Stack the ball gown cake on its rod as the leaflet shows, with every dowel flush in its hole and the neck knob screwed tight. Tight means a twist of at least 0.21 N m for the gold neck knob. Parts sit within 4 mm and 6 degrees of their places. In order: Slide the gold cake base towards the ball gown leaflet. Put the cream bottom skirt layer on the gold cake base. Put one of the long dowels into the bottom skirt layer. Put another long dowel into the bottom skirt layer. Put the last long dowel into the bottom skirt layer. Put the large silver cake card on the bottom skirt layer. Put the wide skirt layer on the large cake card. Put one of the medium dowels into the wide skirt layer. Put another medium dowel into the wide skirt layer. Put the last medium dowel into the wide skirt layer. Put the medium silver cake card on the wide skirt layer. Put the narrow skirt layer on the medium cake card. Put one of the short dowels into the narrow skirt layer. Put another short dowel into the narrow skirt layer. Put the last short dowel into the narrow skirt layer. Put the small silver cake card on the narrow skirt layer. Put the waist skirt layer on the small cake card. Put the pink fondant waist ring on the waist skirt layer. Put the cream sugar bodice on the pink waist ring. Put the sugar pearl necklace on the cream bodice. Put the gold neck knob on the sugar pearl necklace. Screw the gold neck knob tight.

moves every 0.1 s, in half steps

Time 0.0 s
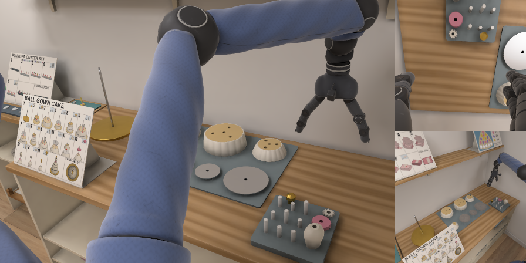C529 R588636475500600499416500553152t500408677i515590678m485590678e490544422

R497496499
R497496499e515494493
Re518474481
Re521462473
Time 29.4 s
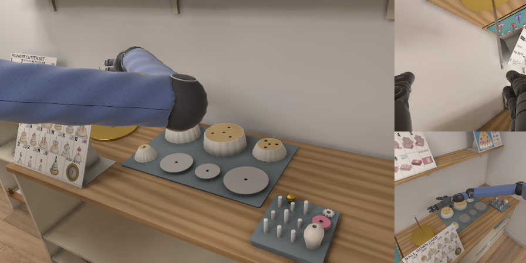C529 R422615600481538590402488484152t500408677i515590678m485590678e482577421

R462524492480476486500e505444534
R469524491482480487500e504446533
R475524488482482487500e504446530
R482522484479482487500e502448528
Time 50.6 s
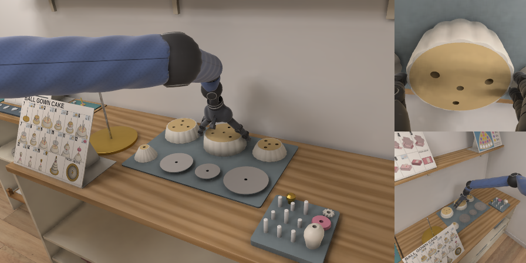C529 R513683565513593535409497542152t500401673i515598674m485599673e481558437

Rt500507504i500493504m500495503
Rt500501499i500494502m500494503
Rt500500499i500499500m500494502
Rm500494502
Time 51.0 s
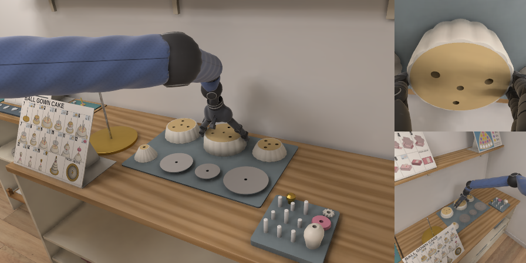C529 R513683565513593535409497542152t500405674i515592677m485592677e480558437

Rm500501500
Rt500510504i500493502m500495502
Rt500520507i500486505m500487505
Rt500525508i500481506m500479506
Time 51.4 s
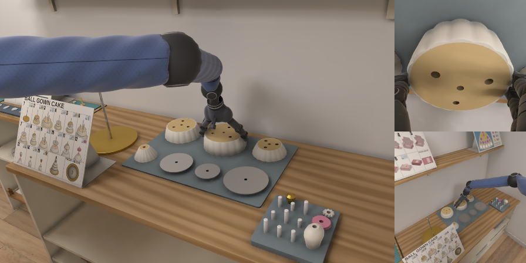C529 R513683565513593535409497542152t500408676i515590677m485590678e481558437

Ri500482506m500480506
Rt500528508i500477506m500476506
hold
Ri500480505m500479505
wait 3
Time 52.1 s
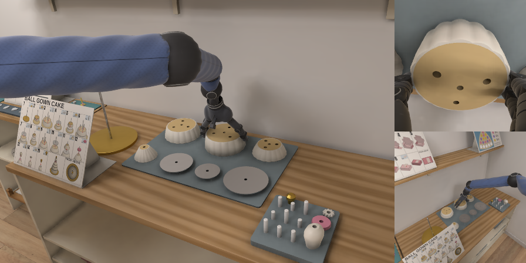C529 R513683565514593535409498542149t500413678i515585679m485585679e481558437

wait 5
R496498501
R496494501
R496490501
R496486501
R497480500
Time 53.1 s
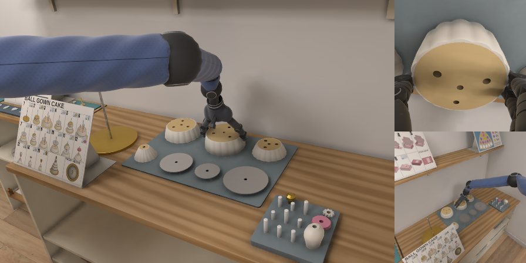C529 R513683565514593535409498542149t500413678i515584679m485584679e481558437

R496474499
R496470499
R496468499
R496464499
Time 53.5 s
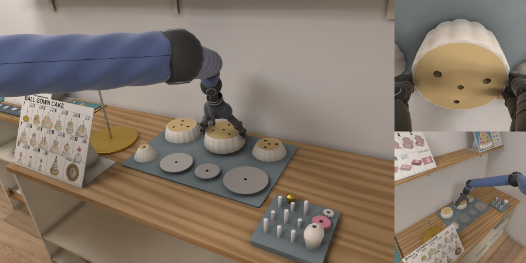C529 R513679565513593535409497542148t500414678i515584679m485584679e481556436

R496466499t500522505m500480504
R496474499
hold
R497490500
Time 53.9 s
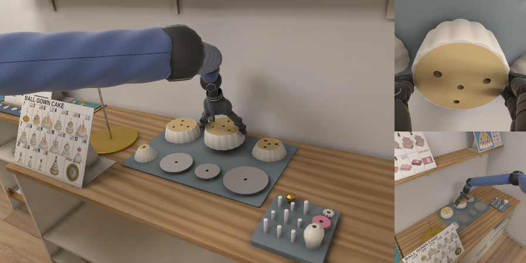C529 R513675565513593535409497542147t500414678i515584679m485584679e482554435

hold
hold
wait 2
R496488499
hold
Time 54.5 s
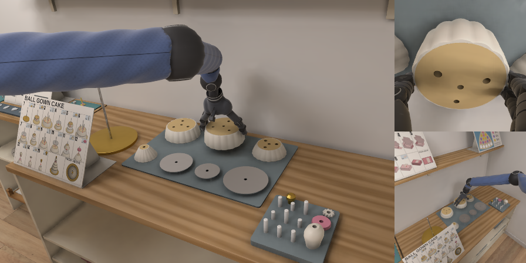C529 R513675565513593535409497542147t500414678i515584680m485583679e482554435

hold
hold
R496484499
R493474498
R492460500
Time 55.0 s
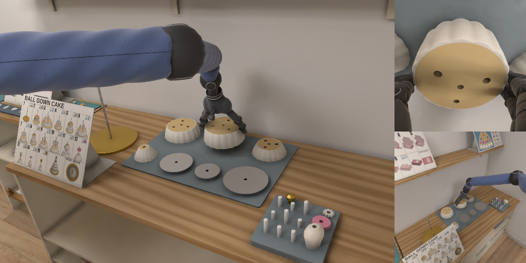C529 R513674565513593535409497542147t500414678i515584680m485583679e482553435

R486452500
R476442504500496500500
R463436508500492500500e501470504
R450426512500488500500e501464507
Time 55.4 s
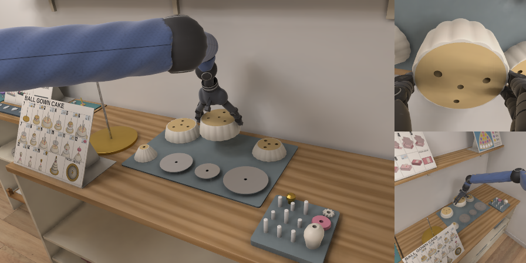C529 R508664567512593536408497540147t500414678i515584680m485583679e484548433

R438422516500484500500e500464508
R425420520500482500500
R418422521500480500500
R415422524500482500500
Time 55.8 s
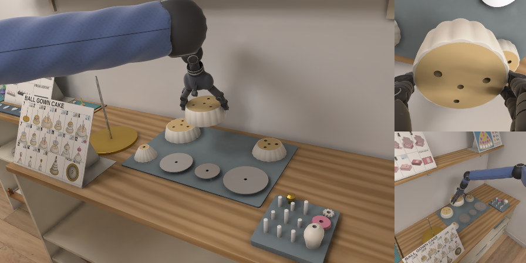C529 R494648571509592537404498528146t500414678i515584680m485583679e484539433

R412426524499482501500
R410428525499482501500t500521505i500483504m500480505e490466527
R411430523500482500500e487468529
R409430524501482501500e487472529
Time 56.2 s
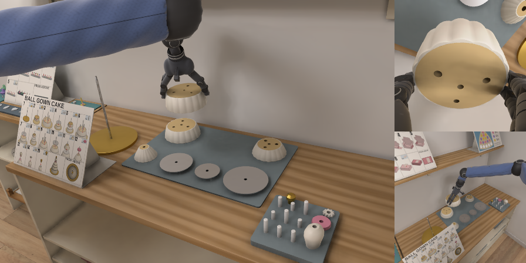C529 R478636575504593538401498516147t500415678i515584680m485583679e482532437

R406432524501484501500e485476531
R409430527501484501500e481470538
R408438523499482501500e480478539
R408432525500482500500e480472536
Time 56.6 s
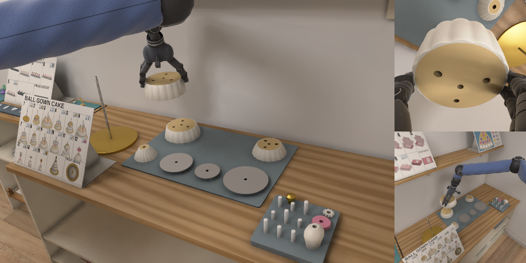C529 R456622581499592538400498502146t500414678i515583680m485583680e479525444

R408436525500484500500e477470539
R403440524500482500500e474472542
R405436525501482501500e472474543
R403440524501482501500e471480545
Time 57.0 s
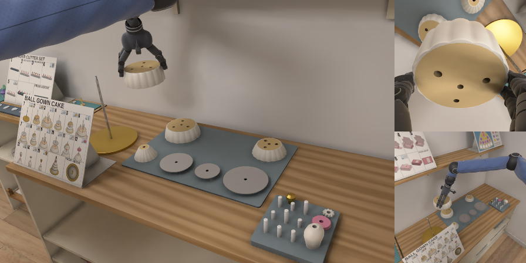C529 R439611586495592538400498491146t500414678i515583680m485583680e474518452

R402444522500482500500e470476543
R401450524500482500500e465478548
R398456524500482500500e464482549
R398468521500482500500e462490550
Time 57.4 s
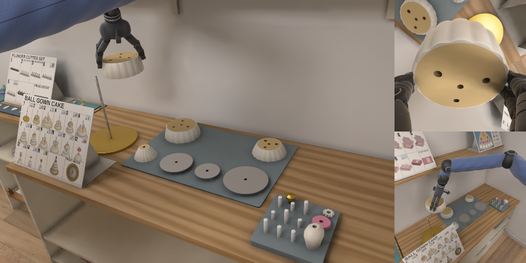C529 R418601592490592537403498478146t500414678i515583680m485583680e467513462

R401476521501482501500e465494545
R409490518501488501500e465502545
R422496514501494501500e470504538
R438502510e474510534
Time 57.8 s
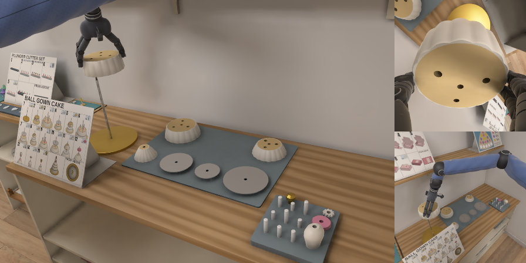C529 R396599597485592536406498467146t500414678i515583680m485583680e459512471

R449504508t500520505m500479505e480510525
R463504505
R475502502
R486496500
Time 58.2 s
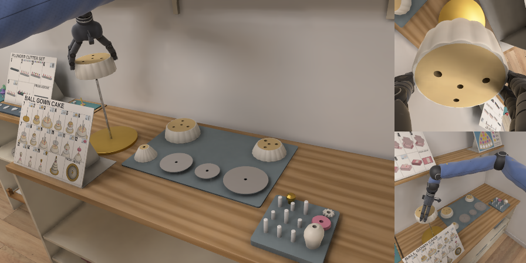C529 R388602599485592536406498467146t500414678i515583680m485583680e456513475

hold
hold
hold
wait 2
R496494499
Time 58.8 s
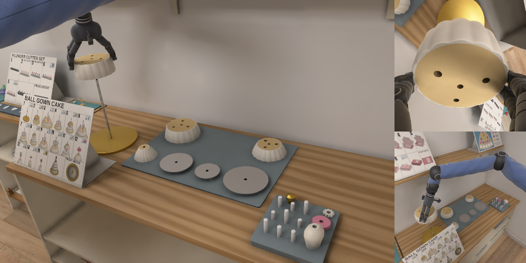C529 R388602599485592536406497467146t500414678i515583680m485583680e456513475

hold
hold
hold
R496500496501500501500
R496506493503500503500
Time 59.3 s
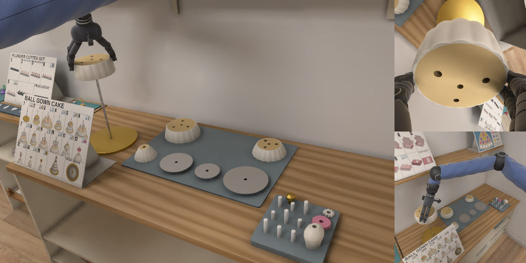C529 R387603598484592537406497467146t500414678i515583680m485583680e456514475

R497506494
R497500497
R496498499
R494500497
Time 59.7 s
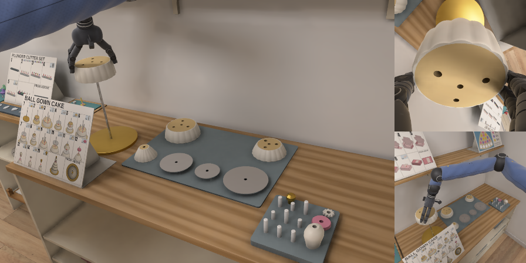C529 R387605598484591537406497467146t500414678i515583680m485583680e457516474

R496502499
R497502497
hold
hold
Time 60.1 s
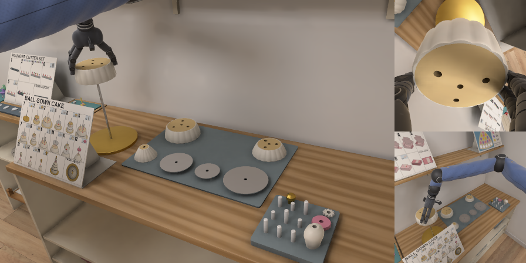C529 R387607598484591537406497467146t500414678i515583680m485583680e457517474

R496492499
hold
R496494499
R497502497
R497510497
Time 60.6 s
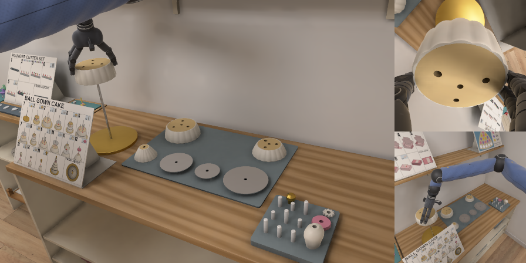C529 R387607598484591537406497467146t500414678i515583680m485583680e457518474

R497516497
R497514497t500519505m500478505
R497506497
hold
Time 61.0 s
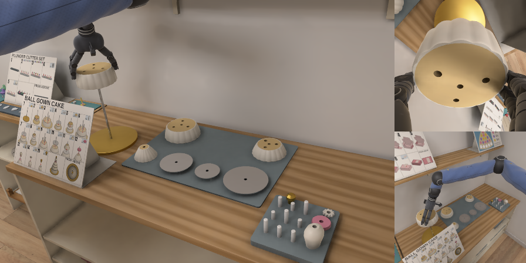C529 R387612598484591537406496467146t500414678i515583680m485583680e457521474

hold
R497492497
hold
R499498499
R497510500
R496524499
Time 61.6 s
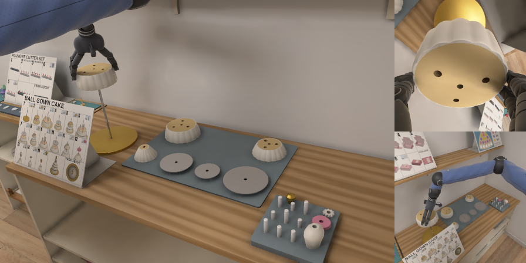C529 R387612598483591537406496467146t500414678i515583680m485583680e457522474

R497538497e500524503
R497548497e500528503
R497556497e500536503
R497556497e500542506
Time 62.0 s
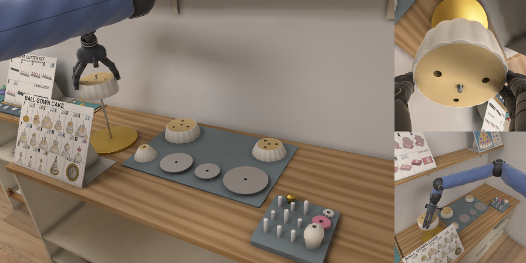C529 R387625598483591537406496467146t500414678i515583680m485582680e457527475

R497558497e499546504
R499556499e499538504
R499562496
R499552499
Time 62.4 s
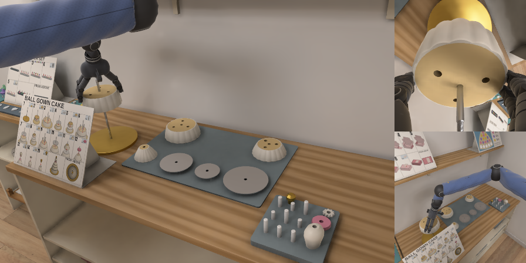C529 R387638598483591537406496467146t500414678i515583680m485582680e457536476

R499560496
R497558497
R497558497e493540504
R497558497e491536506
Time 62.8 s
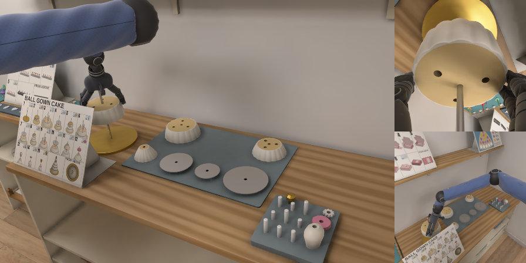C529 R387653598483591537406496467146t500414678i515582680m485582680e456545477

R497558497e490536507
R497556497e491542503
R497550497e490538504
R499540499e491530503
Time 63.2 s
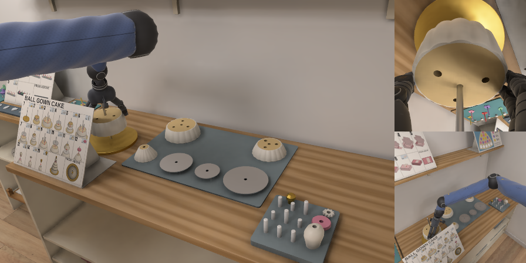C529 R387667598483591537406496467146t500414678i515582680m485582680e454553477

R499528499e491520506
R499516496
hold
hold
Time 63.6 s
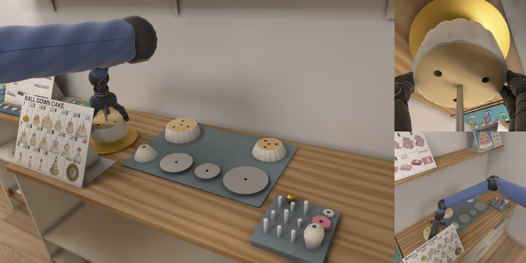C529 R387672598483591537406496467146t500414678i515582680m485582680e453556478

hold
R499500499
R499510499
R499518499
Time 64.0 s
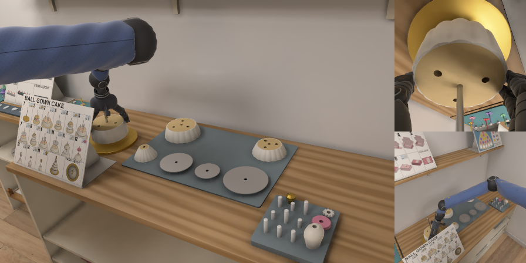C529 R387675598483591537406496467146t500414678i515582680m485582680e453557478

R499520499
R499518499
R499514499
R499506499
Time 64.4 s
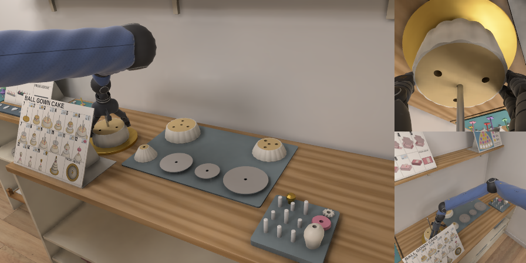C529 R387680598483591537406496467146t500414678i515582680m485582680e452560478

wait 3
R497494500t500509503i500492502m500489503
Rt500501500i500500501m500500501
Rt500499500i500502500m500501500
Rt500498500i500502500m500502500
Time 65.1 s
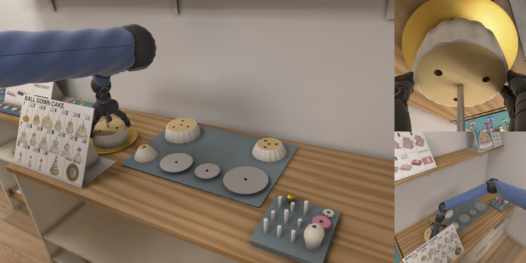C529 R387680598483591537406496467150t500412678i515585680m485585680e452561478

Rt500497499i500502499m500502499
Rt500492496i500508496m500508496
Rt500487493i500515492m500515492
Ri500512494m500512494
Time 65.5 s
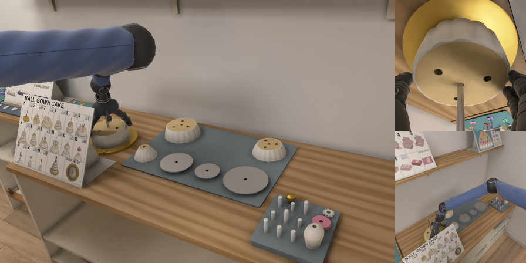C529 R387680598484591537406497467152t500404674i515593676m485593676e452561478

Rt500495497
hold
hold
hold
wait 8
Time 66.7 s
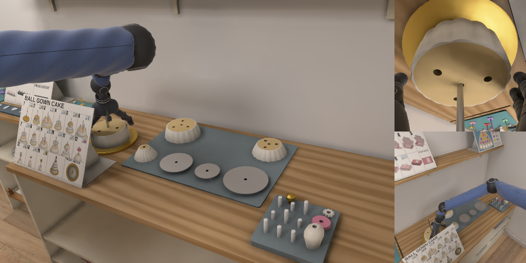C529 R387680598484591537406497467152t500399671i515600673m485600673e452561478

R497490500
R497476500
R499462499
R497456497
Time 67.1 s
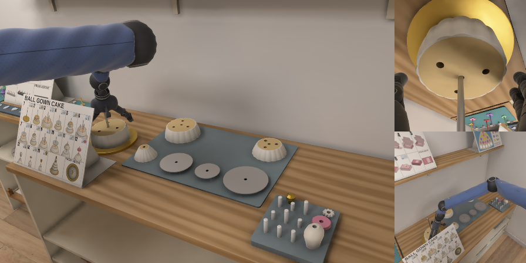C529 R387675598484591538406497467152t500399671i515600673m485600673e453558478

R496466499
R497482500
hold
hold
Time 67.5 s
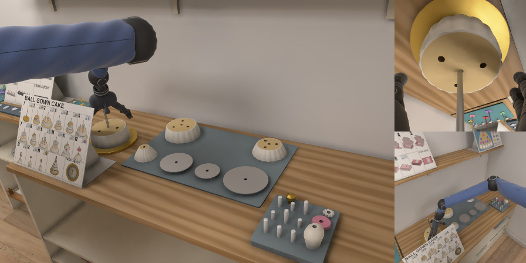C529 R387671598484591537406497467152t500399671i515600673m485600673e453556478

hold
R512480486t500509505i500491505m500491505e511484492
R527462468499504499500t500513505i500488505m500487505
R547456448496514499500t500511504i500488504m500488504
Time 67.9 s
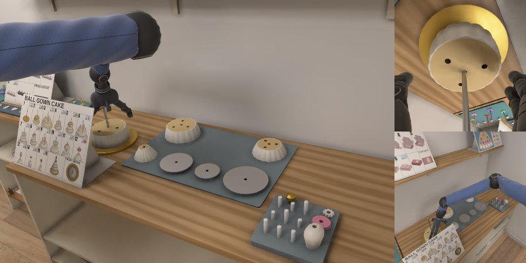C529 R392667594485592537405497469152t500409676i515591677m485590677e457552475

R559466432493522498500i500493502m500497502
R570472426492524497500t500500501m500497501e545480448
R570478426492522497500t500501500e543478447
R569482425492520497500t500502502i500493502m500491502e543484441
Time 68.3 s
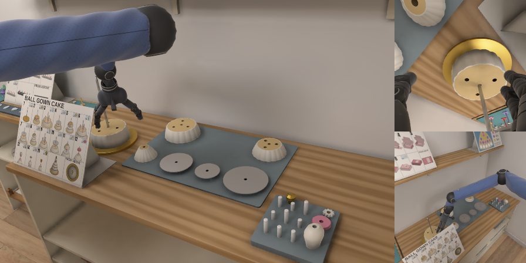C529 R407662578493594535401498486151t500412677i515586678m485585679e467548463

R571484423492520500500t500500499i500499500m500500499e542484440
R572484422492520500500t500506502i500496501m500497501
R572486422492520500500t500500499i500503499m500503499
R573486421493518498500
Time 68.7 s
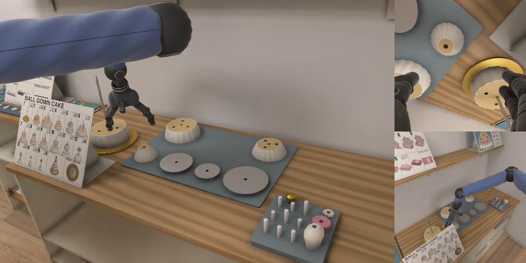C529 R421659563497595531400497499145t500415678i515583679m485583679e477544448

R572488422493518498500e534484434
R571490423492518500500
R571488423492518500500
R572490422492518500500
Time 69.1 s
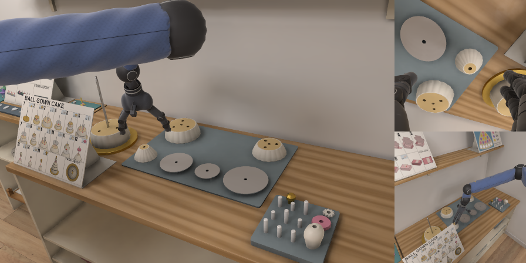C529 R440657544502596526401498515150t500413677i515585678m485585678e484541433

R572488422493518501500e525488428
R571490421493516501500
R571490421493516498500
R569490422493516498500
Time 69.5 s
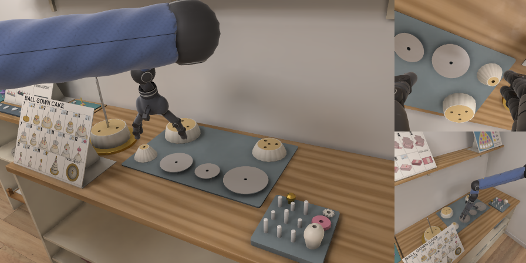C529 R456655527504598522404499527150t500413677i515585678m485585678e490539416

R571490423493518501500e517492425
R572492422493518501500e515488424
R571492421493518501500e511492428
R571492421493516501500e510494427
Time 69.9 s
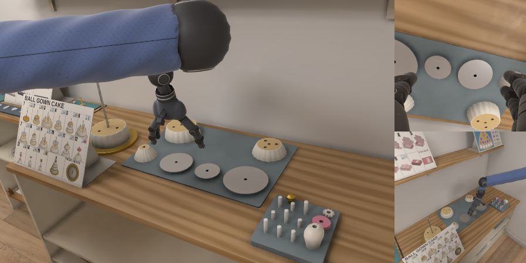C529 R472654510505598517408498539150t500413677i515585678m485585678e493537399

R571490421493516501500
R571490421493518501500
R569490422493518501500
R572492422494518503500e501498435
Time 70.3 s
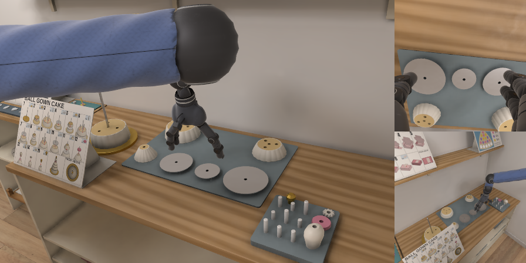C529 R488653493505599512414499551150t500413677i515585678m485585678e495536383

R572492422494518503500e500492436
R571492421494516503500
R569494419493516501500
R571492421493518501500
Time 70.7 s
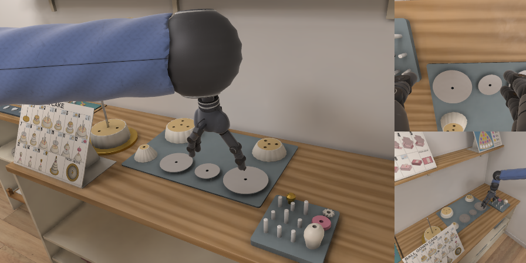C529 R504652476504600507421499561150t500413677i515585678m485585678e494535368

R571494421494518503500
R571494421494518503500e492498452
R571494421494518503500e496496459
R571494423494520503500e492500466
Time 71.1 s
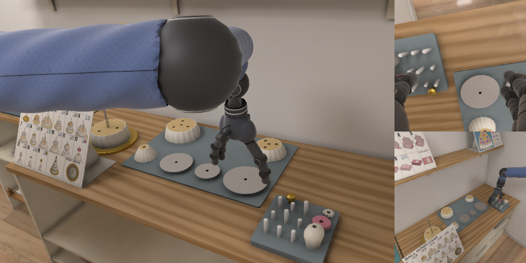C529 R520651459502600503430499572150t500413677i515585678m485585678e493535357

R571498421494520503500e496502467
R571500421496516501500
R571502421496514501500
R566506425
